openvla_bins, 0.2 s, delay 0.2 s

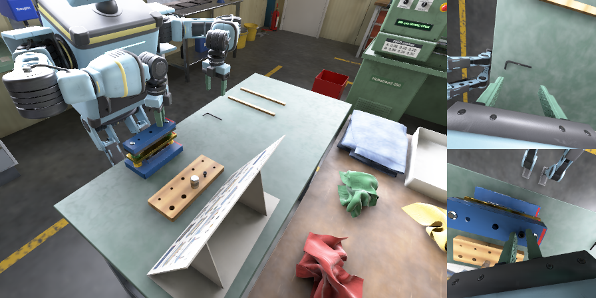R -229 -102 869, -5 74 67, 9 -66 74, 19. L -35 -262 1052, -4 74 67, 81 41 -41, 70. Base. Camera 660, 4 -74 -67

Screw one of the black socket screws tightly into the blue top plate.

128 128 128 131 94 98 43 128 128 128 128 128 128 162 128 128 128
